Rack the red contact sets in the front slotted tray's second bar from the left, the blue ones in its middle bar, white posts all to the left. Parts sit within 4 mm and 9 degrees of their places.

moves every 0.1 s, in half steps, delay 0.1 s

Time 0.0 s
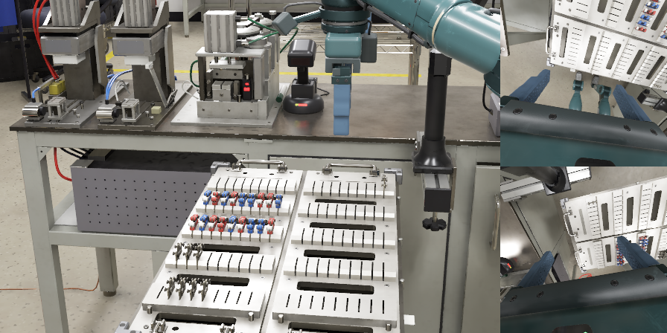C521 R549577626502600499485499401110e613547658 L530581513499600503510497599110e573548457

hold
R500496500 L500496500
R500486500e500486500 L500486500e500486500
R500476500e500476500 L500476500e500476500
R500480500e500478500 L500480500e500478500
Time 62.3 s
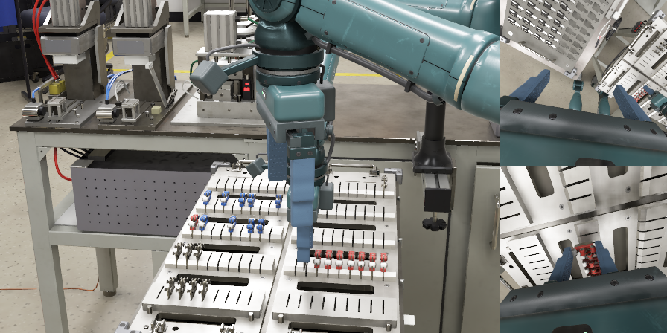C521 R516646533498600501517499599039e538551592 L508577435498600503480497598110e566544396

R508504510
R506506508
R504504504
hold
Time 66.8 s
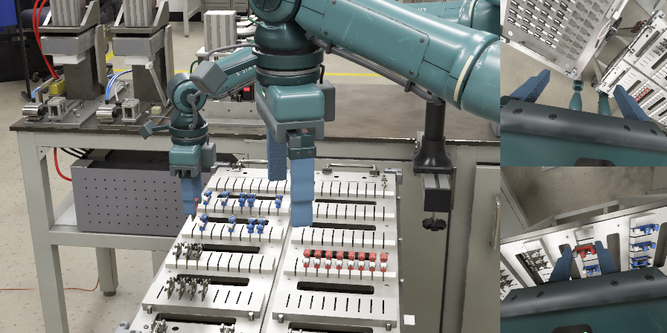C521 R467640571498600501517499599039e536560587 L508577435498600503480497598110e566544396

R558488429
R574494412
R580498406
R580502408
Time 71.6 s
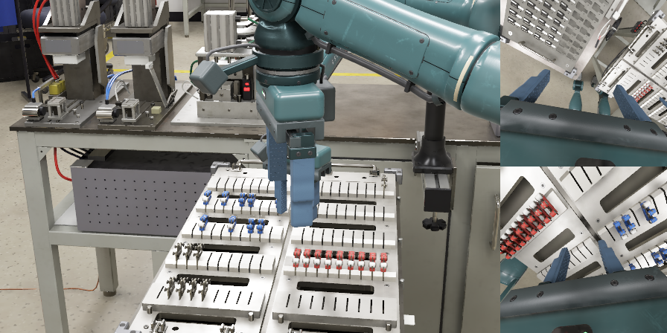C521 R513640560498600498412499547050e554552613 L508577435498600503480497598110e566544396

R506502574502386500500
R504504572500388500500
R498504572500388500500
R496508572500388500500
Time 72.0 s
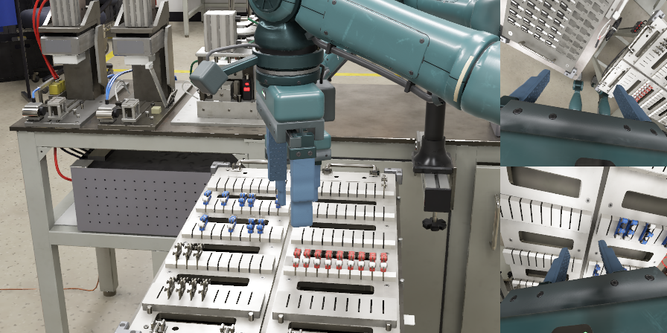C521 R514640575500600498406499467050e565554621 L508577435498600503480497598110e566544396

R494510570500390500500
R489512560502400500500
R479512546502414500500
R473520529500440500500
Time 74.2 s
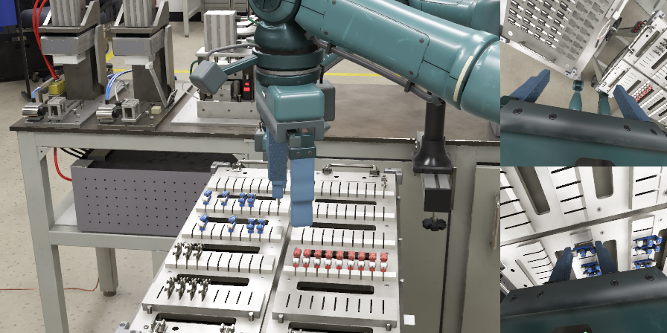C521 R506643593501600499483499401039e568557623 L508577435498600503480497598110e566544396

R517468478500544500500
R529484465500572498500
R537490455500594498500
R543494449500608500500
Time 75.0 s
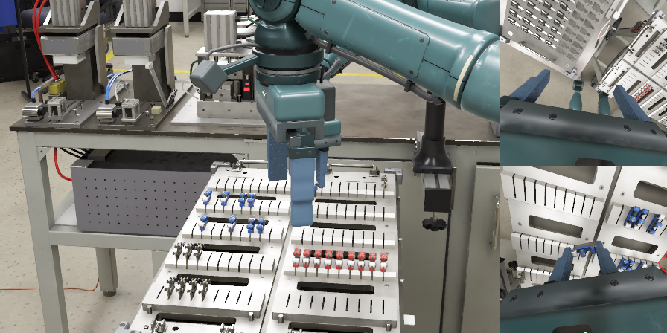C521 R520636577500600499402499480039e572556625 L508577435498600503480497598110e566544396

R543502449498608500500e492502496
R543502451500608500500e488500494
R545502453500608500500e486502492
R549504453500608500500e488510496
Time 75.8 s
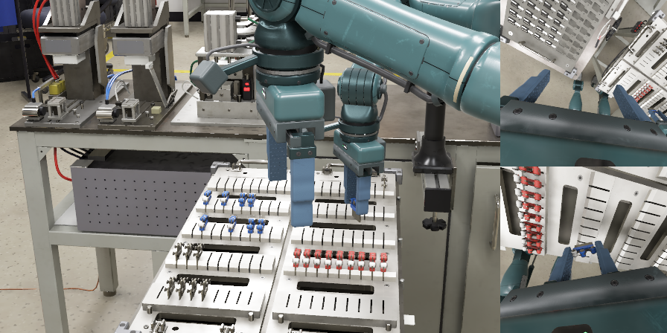C521 R541637558498600500481499598039e568558623 L508577435498600503480497598110e566545396

R538520487500560498500
R534534499500528500500
R528536505
R518524504
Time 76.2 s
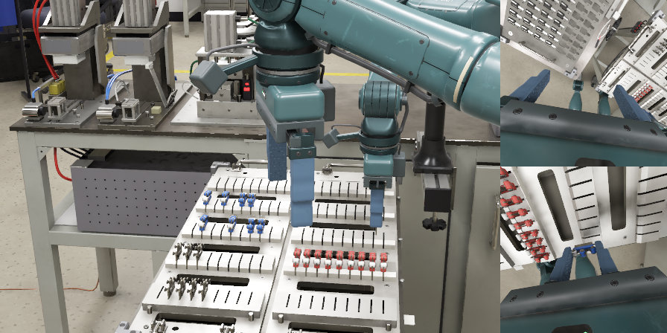C521 R549642555498600501517499599039e567561623 L508577435498600503480497598110e566545396

R510510502
R502504500
hold
R500500500
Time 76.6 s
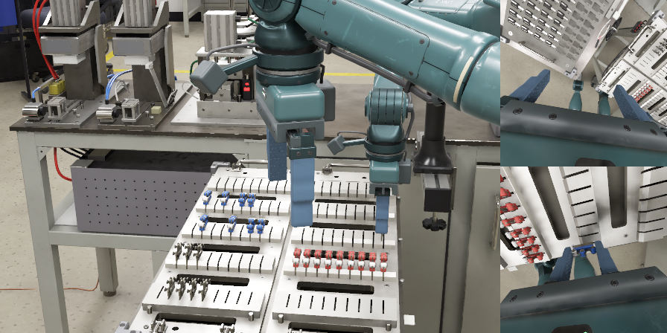C521 R551645556498600501517499599039e567562623 L508577435498600503480497598110e566545396

hold
R502502502
R504506502
R506508504
R506504506
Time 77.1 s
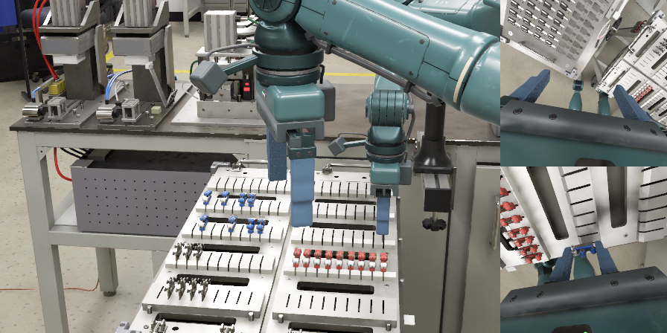C521 R552646556498600501517499599039e568562623 L508577435498600503480497598110e566545396

R506502508
R508502508
R506502506
hold
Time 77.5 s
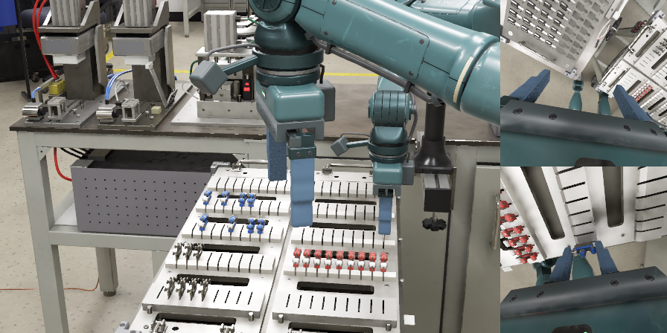C521 R553646557498600501517499599039e570562624 L508577435498600503480497598110e566545396

hold
hold
hold
R498512502
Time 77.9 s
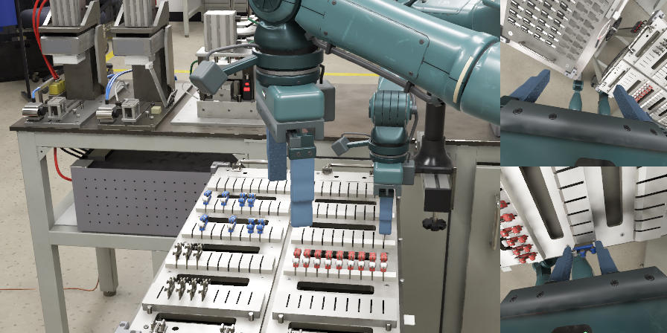C521 R553646558498600501517499599039e570562624 L508577435498600503480497598110e566545396

R494520502
R494516502
R496508502500500500514
R498504500500500502511
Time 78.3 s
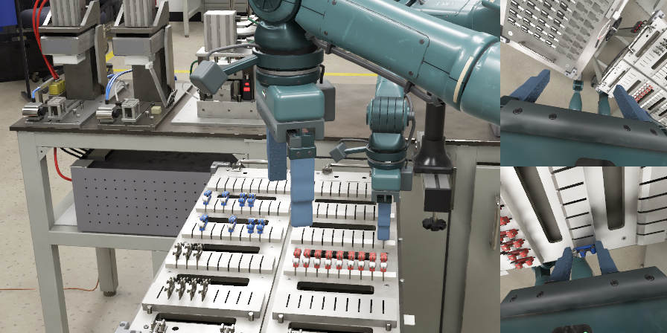C521 R552649558499600501517499599039e569563624 L508577435498600503480497598110e566545396

hold
hold
R500496500
R498474500
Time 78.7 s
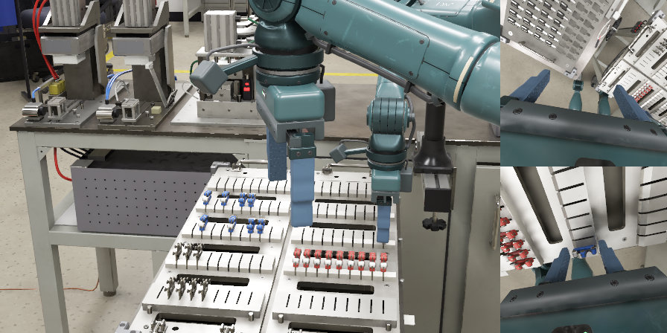C521 R552650558498600501517499599050e569563624 L508577435498600503480497598110e566545396

R494454500500496500500e510480506
R484458502500472500500
R470474503500442500500
R452486509500412498500
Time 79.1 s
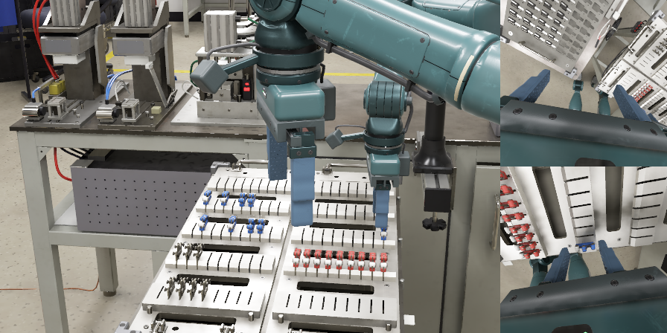C521 R550642558498600501502499600050e571560625 L508577435498600503480497598110e566544396

R440490513500392498500
R436490510500384500500
R438492509500382502500e476486489
R436494508500382502500
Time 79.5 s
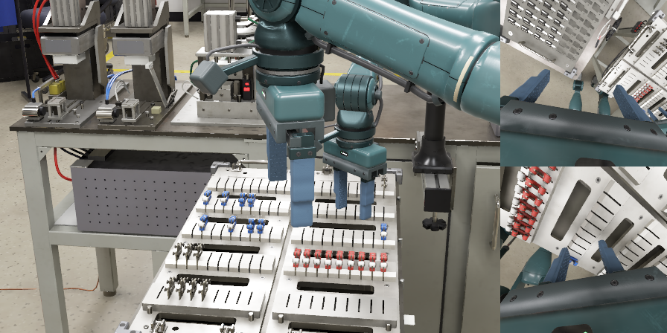C521 R537640561498600499431500573050e568559623 L508577435498600503480497598110e566544396

R434498510500380500500
R434500512500380500500
R436502512500382500500e474490479
R436504510500382500500
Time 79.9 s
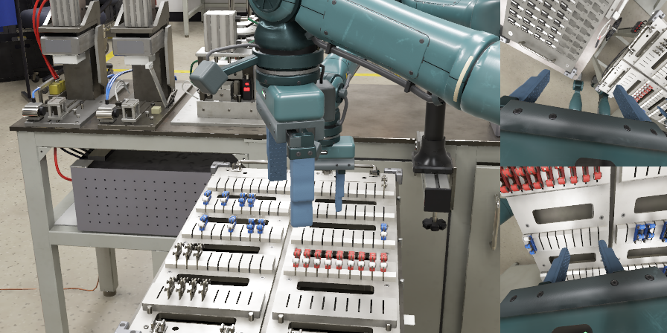C521 R522639563500600498400500494050e563557620 L508577435498600503480497598110e566544396

R434504508500380502500
R436508508500380500500
R438510509500384500500
R448512509500402500500e475502477
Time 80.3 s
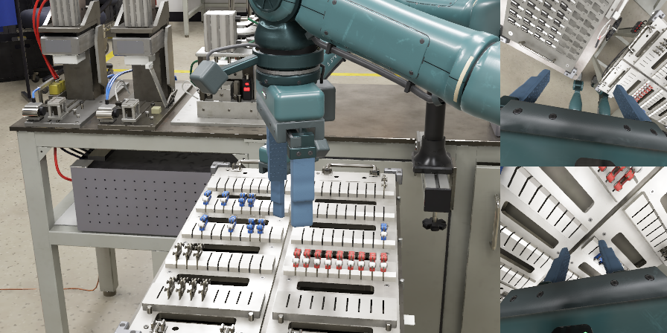C521 R508641564502600498441500420050e557556615 L508577435498600503480497598110e566544396

R460514507500424502500e478498479
R468526505500456502500e478506481
R472538505
R480534504500498500500
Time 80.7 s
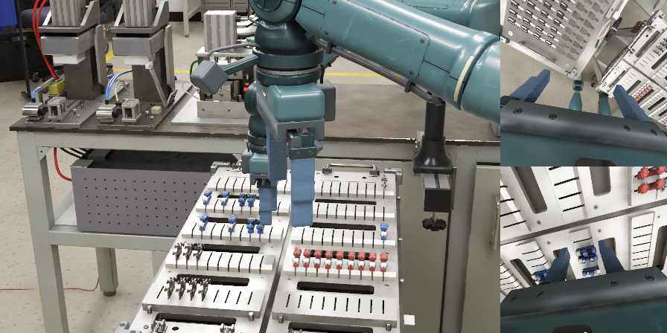C521 R499645565502600499483499401050e552557611 L508577435498600503480497598110e566544396

R488520502
R494508502
hold
hold
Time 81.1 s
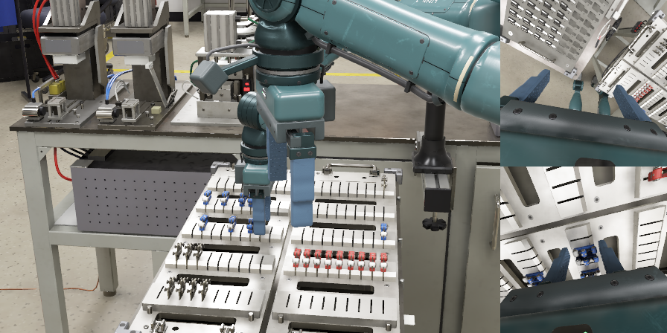C521 R497649566502600499483499401050e549559608 L508577435498600503480497598110e566544396

hold
R500500500500500500460
R500500500500500500460
R500500500500500500460
R500500500500500500460
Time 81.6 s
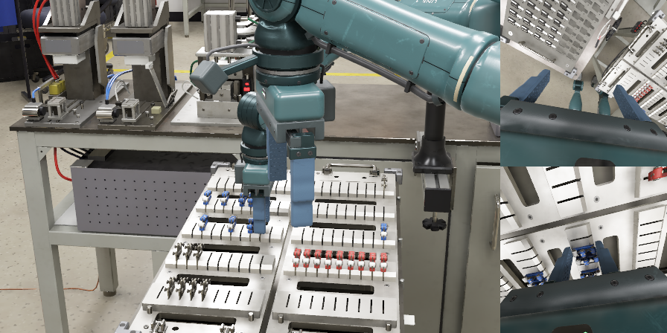C521 R497649566502600499483499402040e549559608 L508577435498600503480497598110e566544396

hold
hold
R500490500
R502472500
R502454500
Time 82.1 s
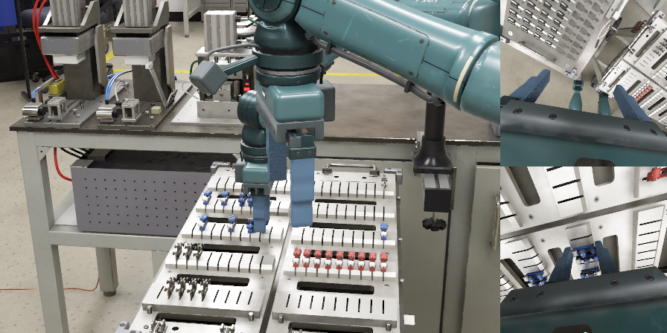C521 R497648566502600499483499401039e549559609 L508577435498600503480497598110e566544396

R502442498
R508448496500514500500
R520468494500542500500
R534486491500574498500
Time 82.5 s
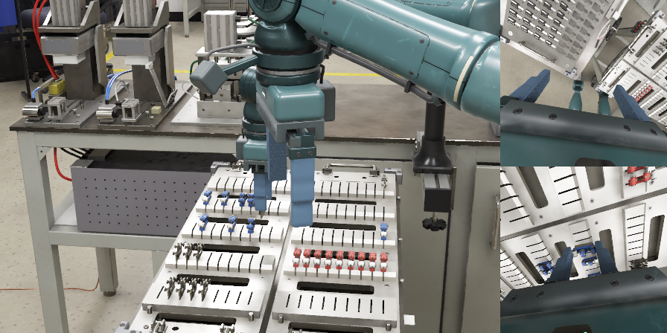C521 R498637565501600499475499403039e552555611 L508577435498600503480497598110e566544396

R546492487500600498500e516494514
R552492485500614500500e520492516
R556494485500616500500e522496519
R556498483500618500500e522502519
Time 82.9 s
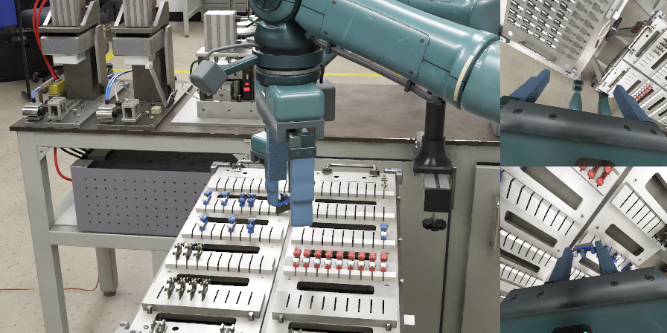C521 R508635563500600498416499445039e556554615 L508578435498600503480497598110e566544396

R554500483500618500500e518500514
R556502483500618498500e516504512
R554502483500620498500e514504510
R554504485500620500500e514506510
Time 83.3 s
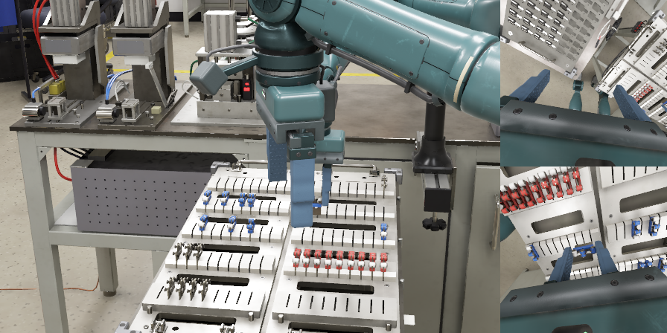C521 R521635560499600499404499528039e560554618 L508578435498600503480497598110e566544396

R554506485500618500500e514510510
R556508485500618500500e512508508
R558510485500618500500e508508504
R552510487500608500500
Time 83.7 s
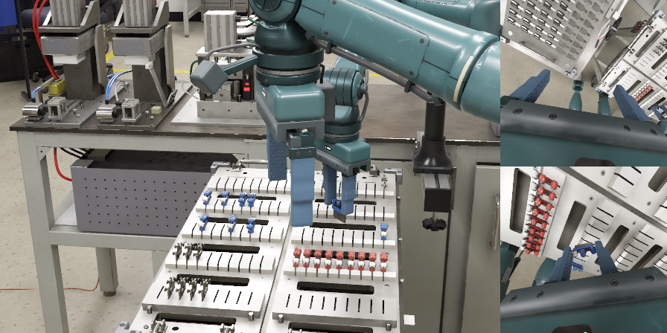C521 R533637557498600500460499592039e563556620 L508577435498600503480497598110e566544396

R542510493500590500500
R534518497500560500500
R532530503500528500500
R528532505
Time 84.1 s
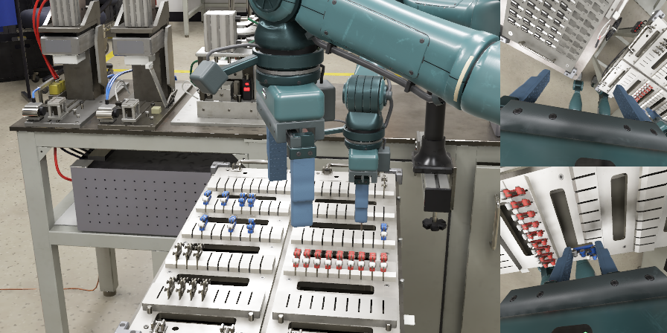C521 R543640555498600501515499599039e565558621 L508577435498600503480497598110e566544396

R518522504
R510512502
hold
hold
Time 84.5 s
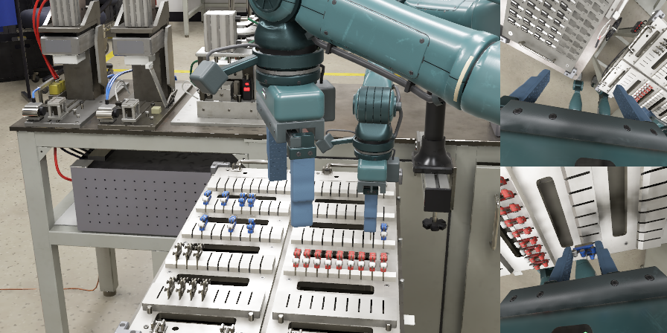C521 R546644556498600501517499599039e566560622 L508577435498600503480497598110e566544396

hold
R502506502
R506510504
R508508508
R508504510
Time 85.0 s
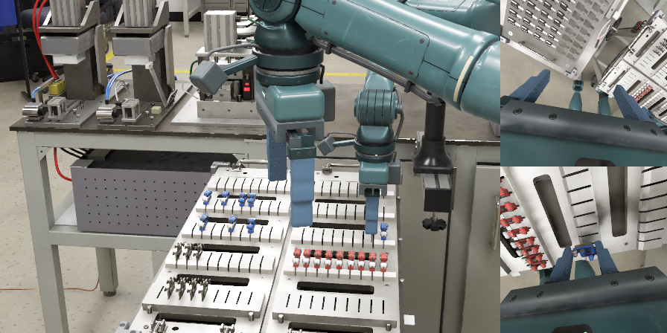C521 R547645556498600501517499599039e566561622 L508577435498600503480497598110e566544396

R506504510
R506504510
R504502506
hold
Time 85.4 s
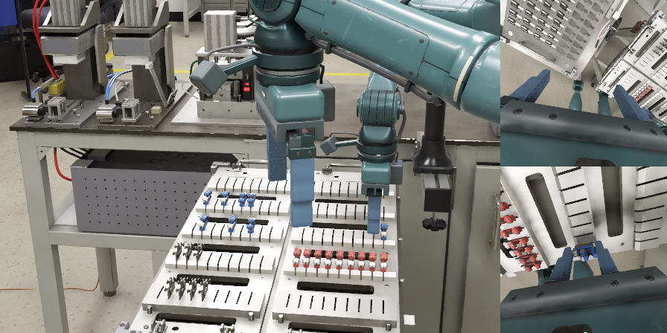C521 R548646559498600501517499599039e568561623 L508577435498600503480497598110e566544396

hold
hold
R500510500
R498520502
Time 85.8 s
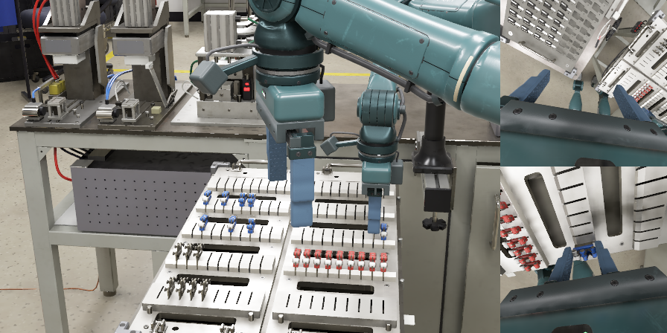C521 R548646559498600501517499599039e569561624 L508577435498600503480497598110e566544396

R496516502
R496508500500500500515
R498502500500500500511
hold
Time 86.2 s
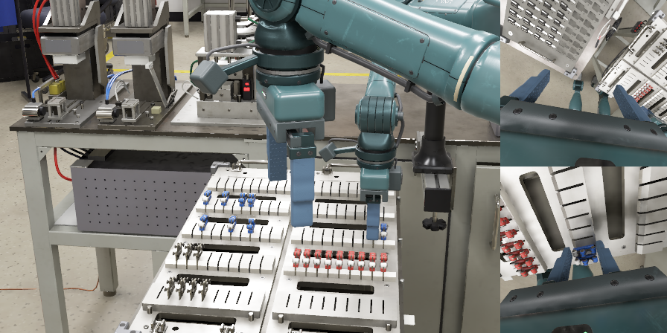C521 R548649559498600501517499599047e568562623 L508577435498600503480497598110e566544396

hold
R498496500
R498476500
R496458500500496500500
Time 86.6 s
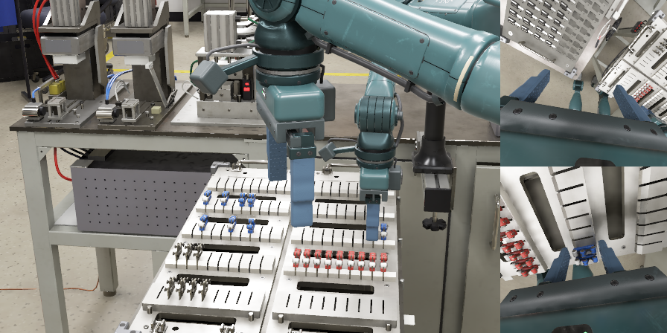C521 R548649559499600501516499599050e568562623 L508577435498600503480497598110e566544396

R484462502500472500500
R470476503500442500500e494486498
R454486507500412500500e486484494
R442488509500392500500e482486490
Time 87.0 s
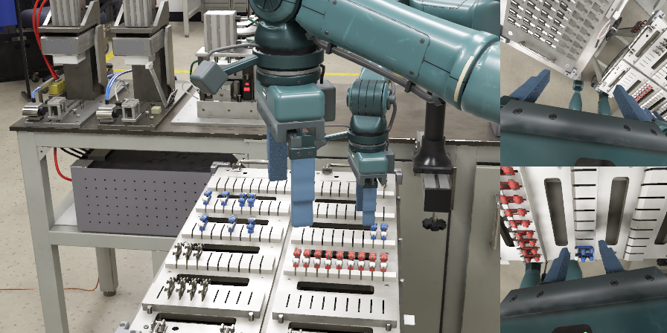C521 R543641560498600501487499599050e569559624 L508577435498600503480497598110e566544396

R436492510500384500500e482490488
R434496510500382500500e478490485
R434496508500382500500e474490483
R434496508500382500500e474490483
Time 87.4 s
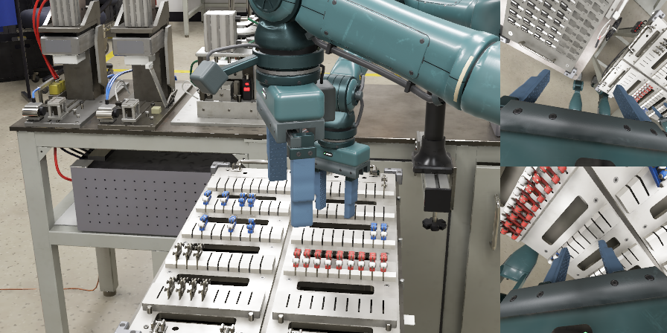C521 R528640562498600499417499556050e565557621 L508578435498600503480497598110e566544396

R436500510500380500500e474492481
R438504513500380500500e474494481
R436504512500382500500e474498479
R434504510500382500500e473496477
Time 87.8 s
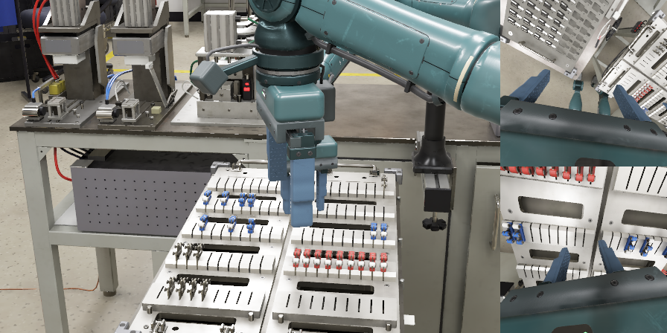C521 R514640564500600498404500472050e559555617 L508577435498600503480497598110e566544396

R434506510500380500500
R438506509500384500500
R448512507500400500500
R458514507500422502500
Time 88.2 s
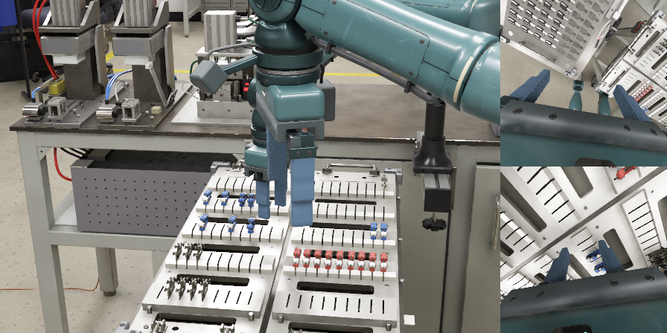C521 R500642565502600499457500410050e553555612 L508577435498600503480497598110e566545396

R466526507500456502500
R470538505
R478534501500498500500
R488520500
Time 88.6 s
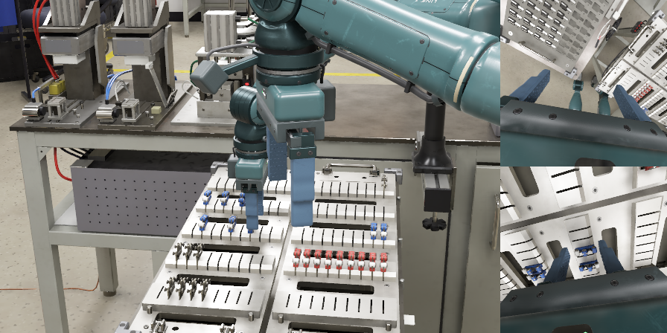C521 R493648566502600499483499401050e548559607 L508577435498600503480497598110e566545396

R496508500
hold
hold
R500500500500500500460
R500500500500500500460
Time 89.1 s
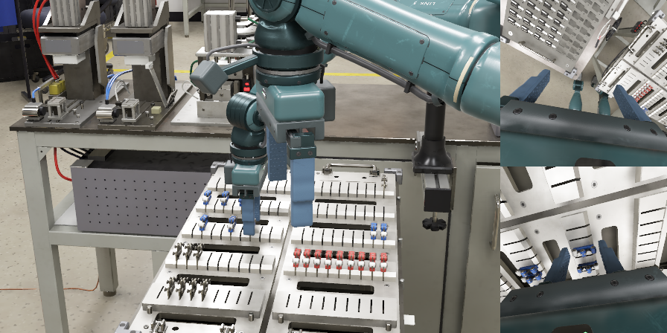C521 R492650566502600499483499401050e547560606 L508577435498600503480497598110e566545396

R500500500500500500460
R500500500500500500460
R500496500
R500482500
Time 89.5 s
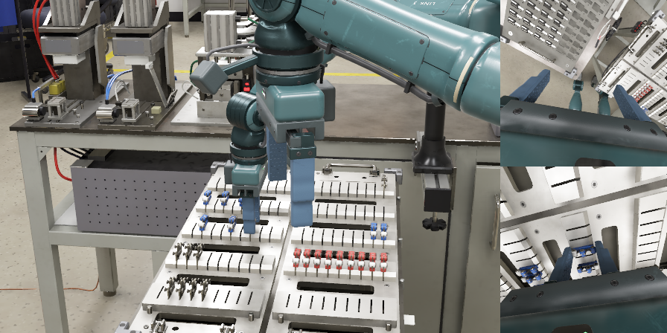C521 R492649566502600499483499401039e547560606 L508577435498600503480497598110e566545396

R502464500e506480508
R502448500e510474510
R506442498500506500500e512472512
R516456494500530500500
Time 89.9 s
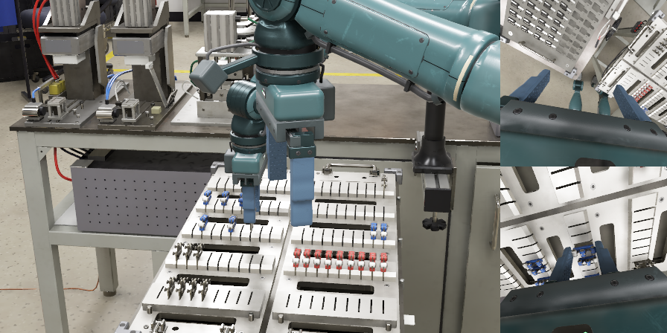C521 R492643566502600499483499401039e548556607 L508577435498600503480497598110e566544396

R526476493500558500500
R540490491500586500500
R548492489500606500500
R554496487500616498500e520494518
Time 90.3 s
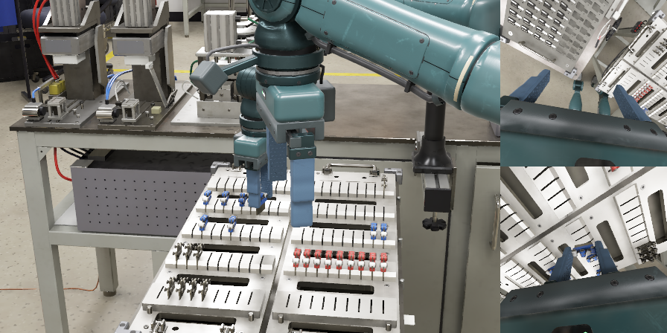C521 R498636565501600499447499415039e552554611 L508577435498600503480497598110e566544396

R558498485500620498500e522490519
R558498485500620500500
R558498483500618500500
R556500483500618500500
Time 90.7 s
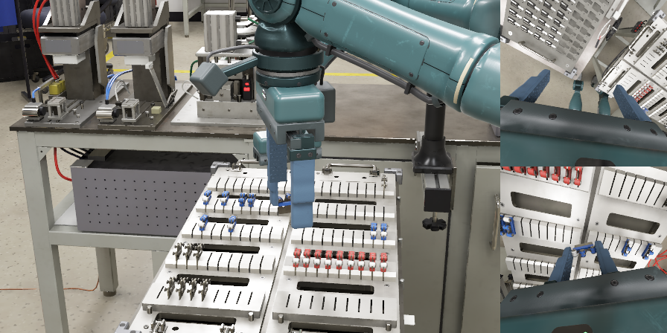C521 R510636563499600498401499486039e556553615 L508578435498600503480497598110e566545396

R558504485500620500500
R556504485500620500500e516502512
R556506487498618500500e518502514
R556508487500618500500e514508510
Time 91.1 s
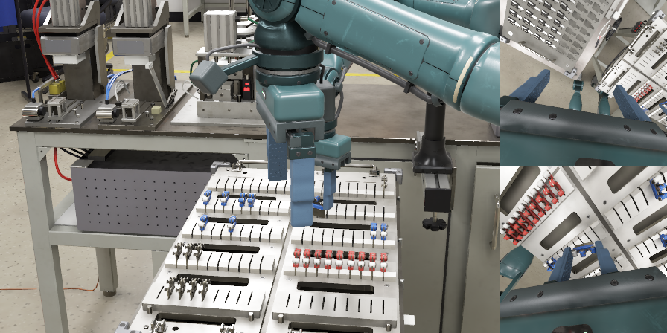C521 R523636560498600499426499567039e560554618 L508577435498600503480497598110e566545396

R556510487500616498500e510508506
R544510489500598498500
R534510493500576500500
R532524499500544500500
